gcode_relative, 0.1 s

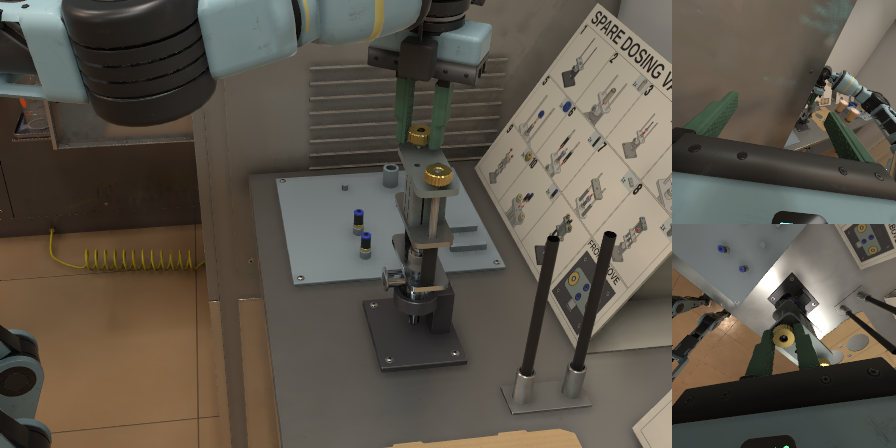R 570 -384 242, -2 0 -100, 72 -69 -1, 25. L 332 211 546, 70 -70 -14, -70 -71 7, 110. Base. Camera 210 -1063 646, 30 77 -56, 93 -35 2

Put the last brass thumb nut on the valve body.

T1 G91 G1 X-0.5 Y0.3 Z-0.1 A-0.4 B-0.1 C-11.6 S0.2
